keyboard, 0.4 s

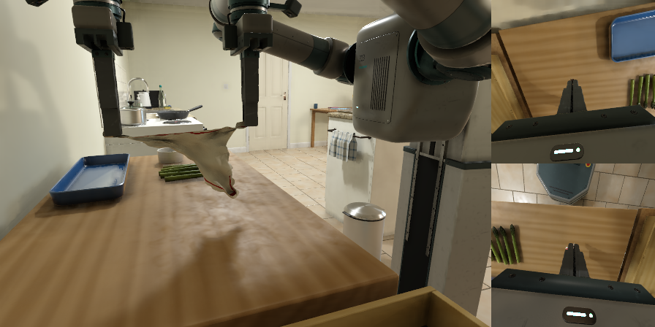R 8 52 543, 0 100 0, 21 0 -98, 2. L -217 55 473, 0 100 0, -30 0 95, 2. Base. Camera 235, 0 24 97, 100 2 0

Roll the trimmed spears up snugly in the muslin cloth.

R> d2 f35 w18 L> d1 f33 w19 x2
